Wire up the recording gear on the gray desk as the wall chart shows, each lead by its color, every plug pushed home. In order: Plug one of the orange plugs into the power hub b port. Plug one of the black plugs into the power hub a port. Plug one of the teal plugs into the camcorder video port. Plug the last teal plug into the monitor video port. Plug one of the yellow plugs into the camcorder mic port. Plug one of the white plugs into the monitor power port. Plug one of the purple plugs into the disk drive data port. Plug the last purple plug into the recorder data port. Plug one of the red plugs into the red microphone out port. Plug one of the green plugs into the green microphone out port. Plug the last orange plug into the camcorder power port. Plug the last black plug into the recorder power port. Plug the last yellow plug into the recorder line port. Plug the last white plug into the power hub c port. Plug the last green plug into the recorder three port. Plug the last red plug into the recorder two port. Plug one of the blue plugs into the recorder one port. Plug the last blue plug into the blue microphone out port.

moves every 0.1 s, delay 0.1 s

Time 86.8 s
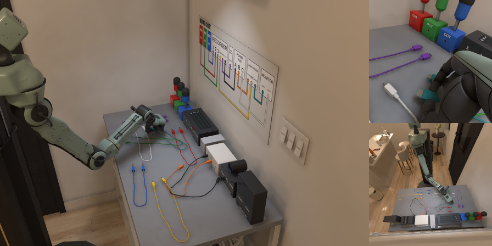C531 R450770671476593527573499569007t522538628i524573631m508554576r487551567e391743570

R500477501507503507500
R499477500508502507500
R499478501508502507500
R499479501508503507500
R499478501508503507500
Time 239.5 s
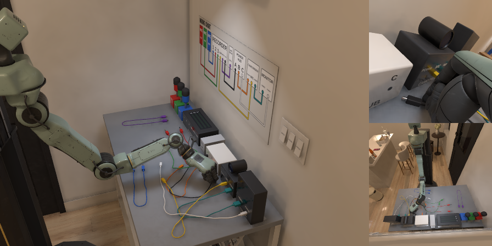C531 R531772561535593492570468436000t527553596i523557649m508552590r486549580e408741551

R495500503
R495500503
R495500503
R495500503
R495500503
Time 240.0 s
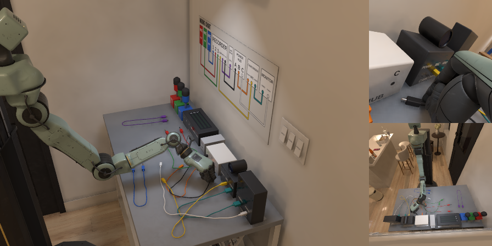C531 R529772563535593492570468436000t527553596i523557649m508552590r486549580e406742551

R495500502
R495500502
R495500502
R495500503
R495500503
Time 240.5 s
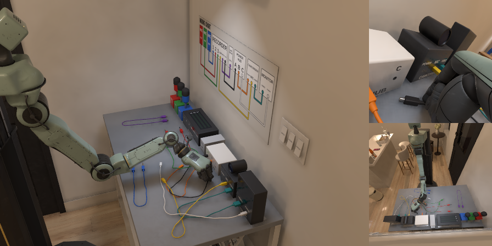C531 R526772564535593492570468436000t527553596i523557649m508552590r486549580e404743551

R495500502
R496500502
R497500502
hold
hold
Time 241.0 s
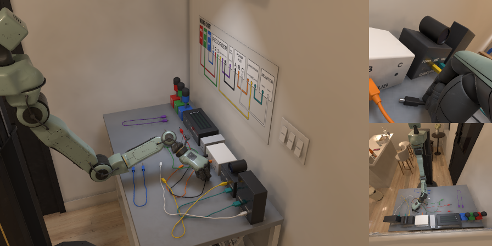C531 R523772565535593492570468436000t527553596i523557649m508552590r486549580e402744551

hold
R500494500
R500488500
R501479500
R501472501
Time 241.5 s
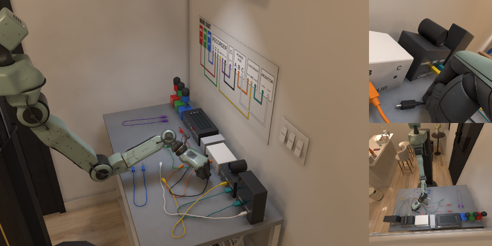C531 R523770566535593492570468436000t527553596i523557649m508552590r486549580e403744551

R496472506502500500500
R489476513504501500500
R481484521505502500500
R475492527507503500500
R472495530508503500500
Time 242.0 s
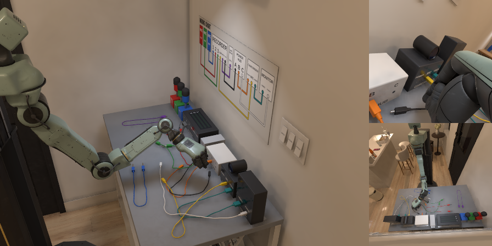C531 R519756571535594496569471433000t527553596i523557649m508552590r486549580e403743554

R471496530508503499500
R471497530508503499500
R471497531508503500500
R471497531508503500500
R472497531508503500500
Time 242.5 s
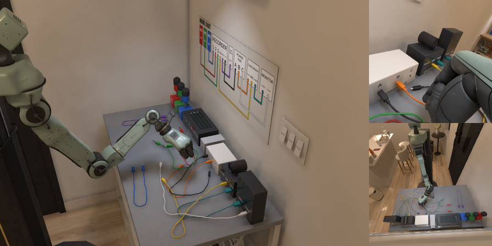C531 R503753589537592509564481426000t527553596i523557649m508552590r486549580e396745559

R472497531508503500500
R471496531508503500500
R471497532508503500500
R472497531508502500500
R474497528507502500500
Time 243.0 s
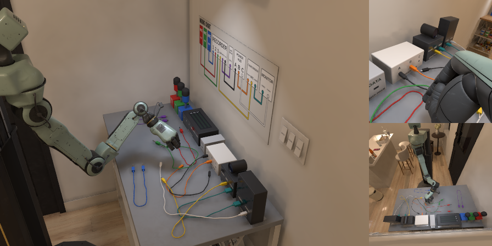C531 R487751607540589520559492420000t527553596i523557649m508552590r486549580e390746564

R477497524506502500500
R483498517505501500500
R490499510503501500500
R496500504
hold
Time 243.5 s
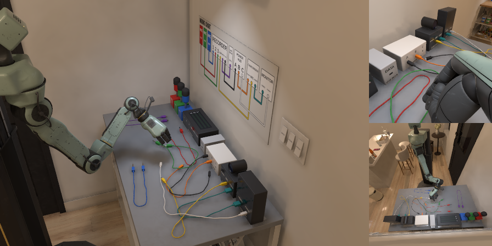C531 R476750618542587528557499418000t527553596i523557649m508552590r486549580e385746567

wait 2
Rt500500503i499504501
Rt499499518i497520504
Rt496480544i496541505
Rt493447549i496552501
Rt494440531i499548496
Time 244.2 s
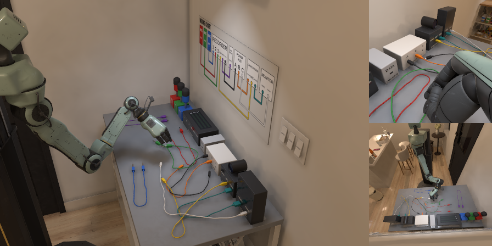C531 R476750619541587528557500418000t526551618i521574653m508552590r486549580e385746568

Rt497456507i500532494
Rt499480498
Rt500492498
hold
Ri500503499
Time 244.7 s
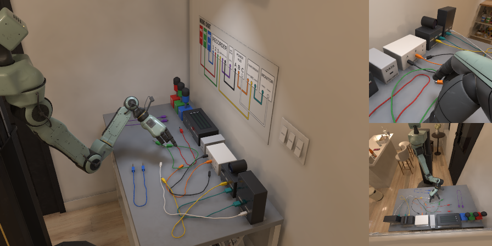C531 R476750619541587528557500418081t520487647i519623649m508552590r486549580e385746568

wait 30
R501500499 B500500501
hold
B500500502
R500500499 B500500503
R501500498 B500500504
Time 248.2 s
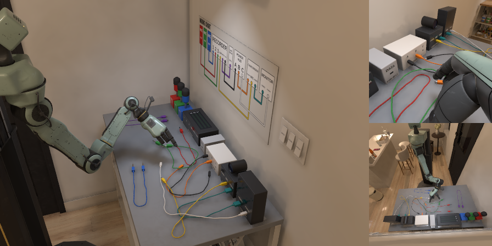C531 R476750619541587528557500418082t520487647i519624649m508552590r486549580e385746568

R502500498500501500500 B500500504
R502500497 B500500504
R502500497 B500500505
R502500496500501500500 B500500505
R503499495 B500500506
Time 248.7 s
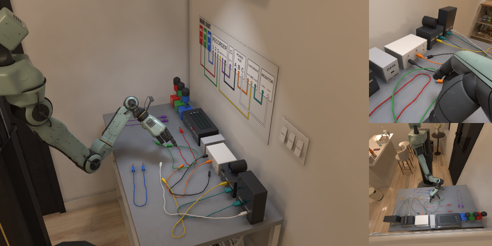C531 R476750619541587528557500418082t520487647i519624649m508552590r486549580e385746568

R504499494500501500500 B500500506
R503500495500501500500 B500500507
R503500494500501500500 B500500507
R504500493500502500500 B500500508
R505500493 B500500509
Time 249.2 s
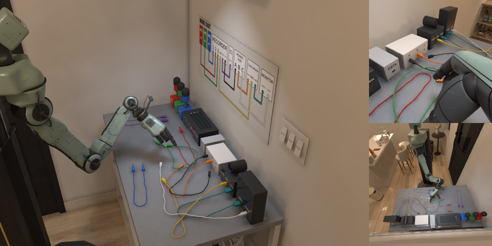C531 R475750620541587529558500418082t520487647i519624649m508552590r486549580e385746568

R505500493500502500500 B500500509
R505500492 B500500509
R506500491500502500500 B500500510
R506500491500502500500 B500500511
R506500491500502500500 B500500511
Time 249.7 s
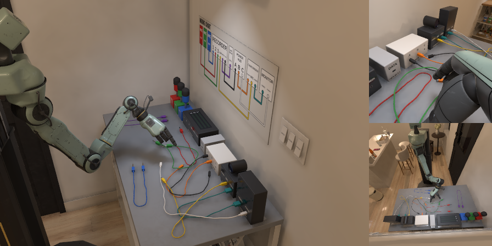C531 R475750621541587529558500418082t520487647i519624649m508552590r486549580e385746569

R506500490500502500500 B500500511
R507500489500502500500 B500500512
R507500489500502500500 B500500513
R507500488500503500500 B500500513
R508500488500503500500 B500500513
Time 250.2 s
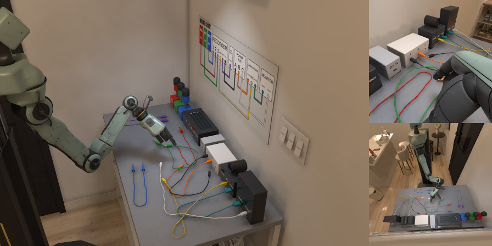C531 R474750621540587529558500419082t520487647i519624649m508552590r486549580e384747569

R508500488500503500500 B500500514
R508500487500503500500 B500500515
R508500487499503500500 B500500515
R509500486499503500500 B500500515
R510500485500503499500 B500500516
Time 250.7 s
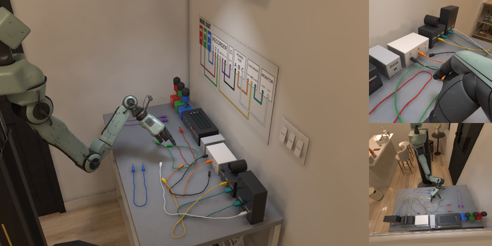C531 R474750622540587529558500419082t520487647i519624649m508552590r486549580e384747570

R509500486500503499500 B500500516
R509499485500503500500 B500500516
R511499484500503500500 B500500517
R511500484500503500500 B500500518
R510500485500504500500 B500500518
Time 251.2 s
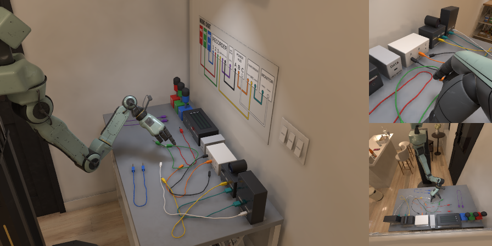C531 R474749622540587529559500419082t520487647i519624649m508552590r486549580e383747570

R510500484500504500500 B500500518
R511500483500504500500 B500500518
R512500482500504500500 B500500518
R512500482499504500500 B500500519
R511500483499503500500 B500500520
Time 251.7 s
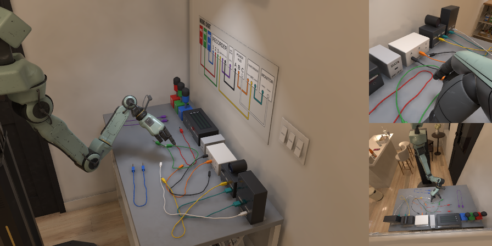C531 R474750623540587530559501419082t520487647i519624649m508552590r486549580e383747571

R511500483500504500500 B500500520
R512500482500504499500 B500500520
R513499480500504499500 B500500521
R513500480500504500500 B500500521
R513500481500505500500 B500500521
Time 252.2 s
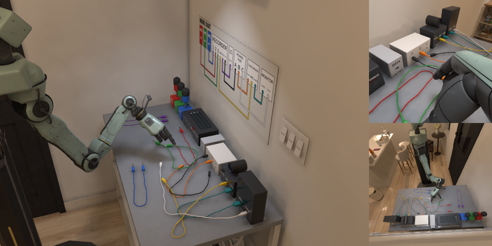C531 R473750623540587530560500420082t520487647i519624649m508552590r486549580e382748572

R513500480500505500500 B500500522
R513500480500504500500 B500500522
R513500479500504500500 B500500522
R514500479499505500500 B500500522
R514500479499505500500 B500500522
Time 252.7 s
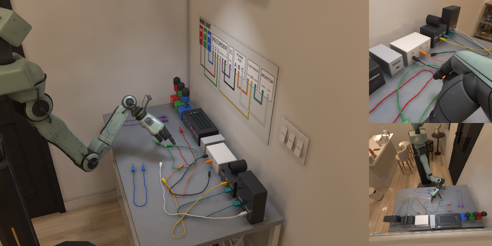C531 R473750624540587530560501420082t520487647i519624649m508552590r486549580e381748573

R514500479500505500500 B500500523
R514500479500504500500 B500500523
R514500479500504499500 B500500523
R514500478500505499500 B500500524
R514500478500505500500 B500500524
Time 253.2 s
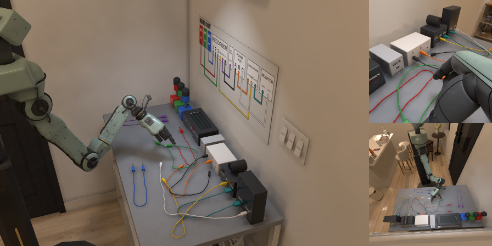C531 R473750624540587530560500420082t520487647i519624649m508552590r486549580e381748574

R515500478499505500500 B500500524
R515500477499505500500 B500500524
R515500477500505500500 B500500524
R515500477500505500500 B500500524
R515500477500505500500 B500500524
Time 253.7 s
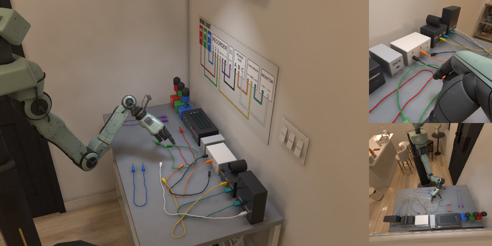C531 R473750624540587530560500420082t520487647i519624649m508552590r486549580e380748575

R515499477500505499500 B500500524
R515499477500505499500 B500500525
R515500477500505500500 B500500525
R515500477499505500500 B500500525
R516500477499505500500 B500500525
